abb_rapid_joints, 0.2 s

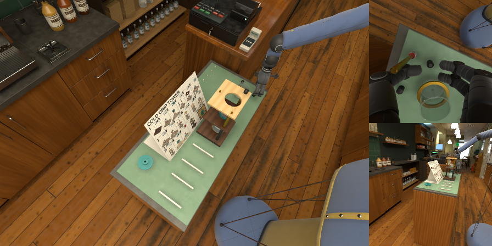R joints 97 70 -135 97 -57 2 5, 566 -632 907, -11 4 -99, -34 94 8, 35, tips 0 -30 158, 15 28 160, -15 28 160. Torso joints 927. Base. Camera 583 354 1910, 21 -43 -88, -83 -56 8
MoveAbsJ [97.2,70.3,-134.9,97.4,-56.6,2.2,5.5], vmax, fine, tool0;
g_MoveTo 35.2;
Set_thumb [0.0,-29.8,158.4];
Set_index [15.2,27.9,160.2];
Set_middle [-15.2,27.8,160.5];
Set_torso [926.9];
Set_base [0.0,0.0,0.0];

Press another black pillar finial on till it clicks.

MoveAbsJ [96.6,70.9,-134.0,97.7,-56.8,1.6,5.2], vmax, fine, tool0;
g_MoveTo 35.4;
Set_thumb [0.0,-30.0,158.5];
Set_index [15.2,27.3,160.1];
Set_middle [-15.2,27.9,160.4];
Set_base [0.1,0.1,0.0];
